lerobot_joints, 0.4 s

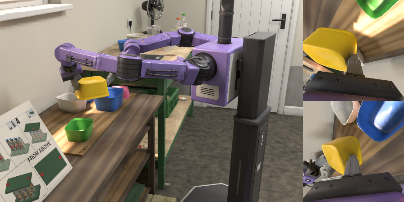R joints 103 -10 79 64 85 50 90, 541 263 933, 31 59 -75, -33 -67 -67, 0. L joints 112 63 69 69 97 90 122, 608 412 941, 26 -40 -88, 58 79 -20, 0. Torso joints 644. Base. Camera -513 1414 1411, 53 -77 -35, -83 -56 -1
{"right_j1.pos": 102.5, "right_j2.pos": -9.9, "right_j3.pos": 79.3, "right_j4.pos": 63.8, "right_j5.pos": 84.6, "right_j6.pos": 50.2, "right_j7.pos": 89.6, "right_grip.pos": 0, "left_j1.pos": 111.7, "left_j2.pos": 62.9, "left_j3.pos": 68.8, "left_j4.pos": 68.8, "left_j5.pos": 96.6, "left_j6.pos": 89.7, "left_j7.pos": 121.7, "left_grip.pos": 0, "t1.pos": 643.8, "forward.pos": 0.0, "left.pos": 0.0, "turn_left.pos": 0.0}

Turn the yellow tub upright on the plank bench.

{"right_j1.pos": 103.5, "right_j2.pos": 1.1, "right_j3.pos": 81.6, "right_j4.pos": 77.0, "right_j5.pos": 84.1, "right_j6.pos": 43.8, "right_j7.pos": 91.6, "right_grip.pos": 0, "left_j1.pos": 112.5, "left_j2.pos": 61.6, "left_j3.pos": 70.2, "left_j4.pos": 67.0, "left_j5.pos": 102.0, "left_j6.pos": 98.4, "left_j7.pos": 120.1, "left_grip.pos": 0, "t1.pos": 644.5, "forward.pos": 0.0, "left.pos": 0.0, "turn_left.pos": 0.0}
